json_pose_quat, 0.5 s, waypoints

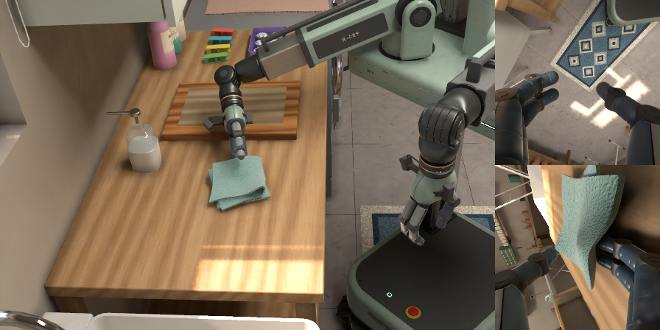R 584 -254 50, 47 76 -45, -24 -38 -89, 47, tips 0 -33 145, 12 31 146, -12 31 146. L 545 292 167, 0 0 -100, -99 17 0, 44, tips 0 31 145, 12 -30 147, -12 -30 146. Camera 1302 800 1051, -45 -64 -62, -77 63 -9
{"right": {"position": [0.584, -0.254, 0.050], "rotation": [0.505, -0.819, 0.233, -0.141], "gripper": 0.047, "thumb": [0.000, -0.033, 0.145], "index": [0.012, 0.031, 0.146], "middle": [-0.012, 0.031, 0.146]}, "left": {"position": [0.545, 0.292, 0.167], "rotation": [0.002, 0.643, -0.765, -0.001], "gripper": 0.044, "thumb": [0.000, 0.031, 0.145], "index": [0.012, -0.030, 0.147], "middle": [-0.012, -0.030, 0.146]}}

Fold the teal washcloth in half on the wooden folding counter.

{"right": {"position": [0.559, -0.296, 0.061]}, "left": {"index": [0.012, -0.031, 0.146], "middle": [-0.012, -0.031, 0.146]}}
